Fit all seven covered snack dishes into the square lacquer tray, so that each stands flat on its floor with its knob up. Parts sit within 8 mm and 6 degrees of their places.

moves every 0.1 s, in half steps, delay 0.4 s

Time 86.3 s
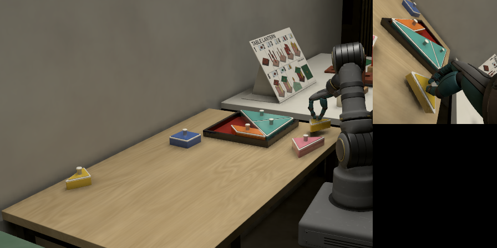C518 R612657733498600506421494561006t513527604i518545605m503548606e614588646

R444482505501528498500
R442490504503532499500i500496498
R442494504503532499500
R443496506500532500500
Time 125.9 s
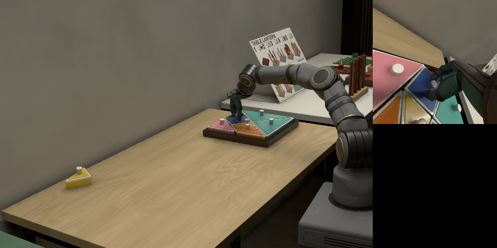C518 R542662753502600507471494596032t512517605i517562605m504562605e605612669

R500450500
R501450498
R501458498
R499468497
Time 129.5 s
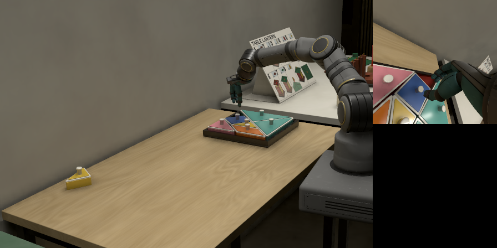C518 R542649753502600507471494596032t512517605i517562605m504562605e604587670

R500498500e495472506
Re495478504
R500498500e495484504
Re498490504
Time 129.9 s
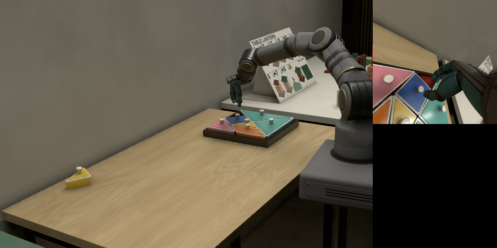C518 R542649753502600507471494596032t512517605i517562605m504562605e604581672

hold
hold
hold
hold
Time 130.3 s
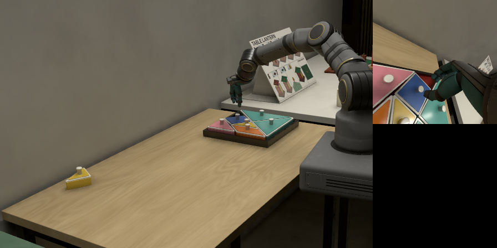C518 R542649753502600507471494596032t512517605i517562605m504562605e603578672

R503498499
R508498502 B502500502
R514498503500502500500 B503500504
R519500503 B504500505
R525500504500504500500 B505500507
R531498505500504500500 B507501509
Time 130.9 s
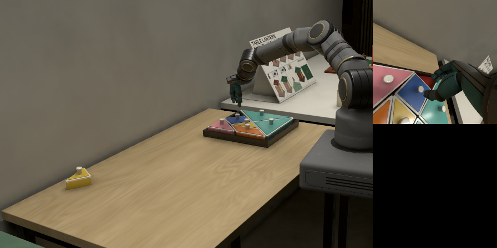C518 R542649753502600507471494596032t512517605i517562605m504562605e603577672

R537498506500506500500 B508501510
R544498507 B509501511
R550500508500506500500 B510501512
R556500509500506500500 B511501514
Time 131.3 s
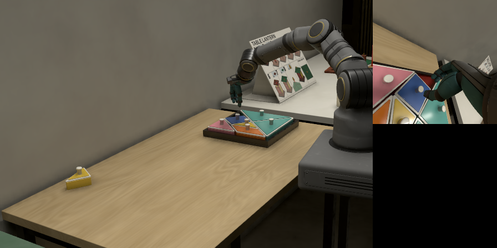C518 R541648753502600507471494595032t512517605i517562605m504562605e602576673

R561500509500508500500 B512501516
R564498511499508497500 B514501517
R568498513499508497500 B514501517
R571500512498508499500 B515501518
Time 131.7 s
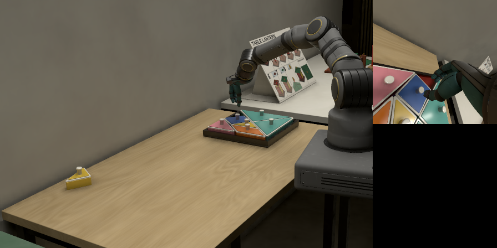C518 R541648753502600507471494595032t512517605i517562605m504562605e601573673

R578498511500508500500 B515501519
R578498511500508500500 B516502520
R579500512500510500500e532478490 B516502521
R584500512500510500500 B517502521
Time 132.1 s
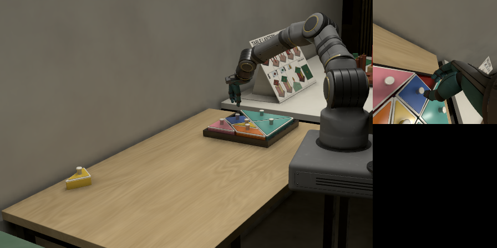C518 R540649753503600507471494596032t512517605i517562605m504562605e598571673

R586500513500510500500 B517501522
R586500513500510500500 B518501522
R586500513500510500500 B518501522
R586498513500510500500 B518502522
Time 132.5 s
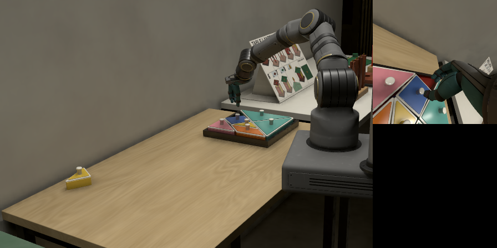C518 R540648753502600507471494595032t512517605i517562605m504562605e594567672

R586500513498510499500 B517502522
R586500513498510499500 B517502521
R583500514500510500500 B517501521
R581498513500510500500 B516501521
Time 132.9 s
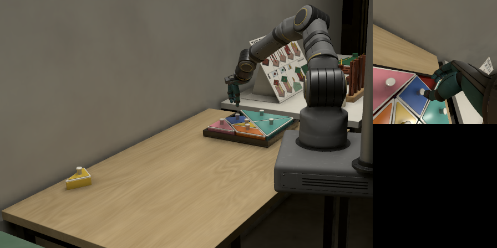C518 R539648753502600507470494595032t512517605i517562605m504562605e590564671

R579498512500510500500 B516501520
R578500511500508500500 B516502519
R573500511501508498500e523492490 B515502519
R569500511501508498500 B514501518
